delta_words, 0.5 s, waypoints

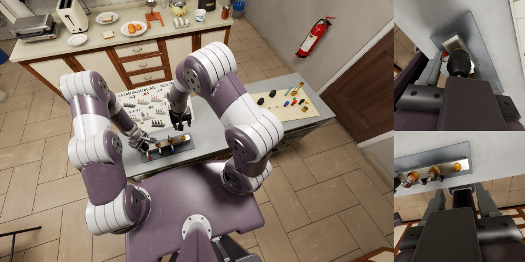R -75 657 376, 0 100 0, 96 0 28, 60. L -301 788 311, 0 100 0, 40 0 92, 63. Base. Camera 1714, 0 89 46, 100 0 0

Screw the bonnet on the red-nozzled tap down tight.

R right 0 L left 1 away 1 ccw 36 B500500500
